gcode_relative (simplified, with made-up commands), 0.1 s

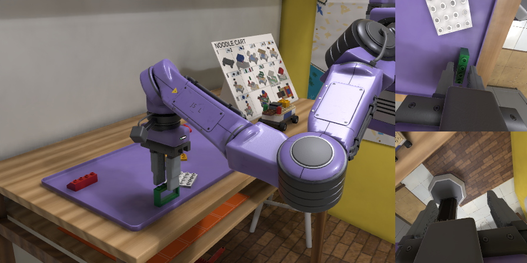R 401 -257 303, 0 0 -100, 0 -100 0, 94. L 265 554 51, 0 0 -100, -93 -38 0, 28. Camera -408 861 424, 82 -47 -34, -49 -87 0

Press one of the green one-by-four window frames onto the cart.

T2 G91 G1 X0.4 Y-0.4 Z-1.7
